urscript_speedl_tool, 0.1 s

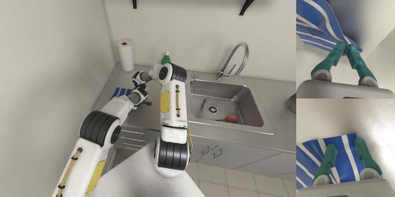R -40 718 606, 10 98 19, 89 0 -45, 35. L -104 664 456, -33 91 25, -31 15 -94, 2. Camera 1658, 0 79 62, 100 0 0

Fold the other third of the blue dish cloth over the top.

speedl(in_tool([-0.006, -0.003, 0.031, 0.00, 0.00, 0.00]), a=5) # right
rq_move(131) # right
speedl(in_tool([0.000, 0.000, 0.000, 0.00, 0.00, 0.00]), a=5) # left
rq_move(247) # left
